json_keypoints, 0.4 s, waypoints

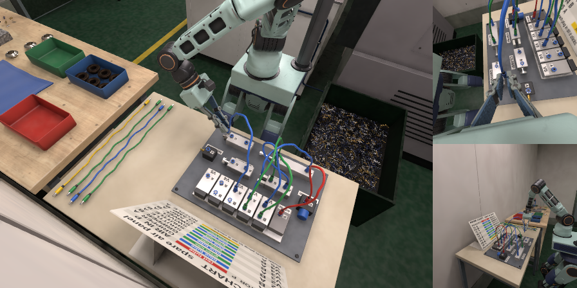R 368 5 997, -5 64 -77, 100 8 0, 11. Base. Camera 860 223 1651, -51 -25 -82, -49 87 4
{"arm": {"points": [373.9, -71.8, 1089.6, 352.5, 3.3, 997.2, 383.2, 5.9, 997.3]}, "base": [0.0, 0.0, 0.000]}

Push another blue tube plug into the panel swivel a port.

{"arm": {"points": [338.7, -21.5, 1059.7, 321.5, 61.7, 974.4, 341.4, 63.4, 974.3]}}
